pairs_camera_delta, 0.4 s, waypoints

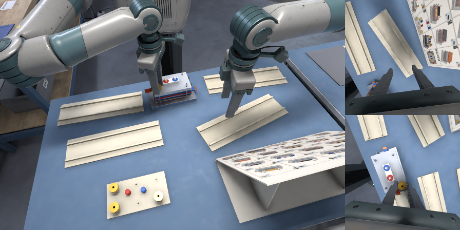R -54 -104 670, 5 56 82, -23 81 -54, 34. L 179 -35 590, 5 57 82, 1 82 -57, 68. Base. Camera 603, -5 -57 -82

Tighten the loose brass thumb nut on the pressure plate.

R: position x=-1 y=+0 z=+0 rotation rx=+0.8 ry=+9.3 rz=+13.2 grip=-34 | L: position x=+0 y=+0 z=+0 | base forward=+0 left=+0 turn_left=+0.0
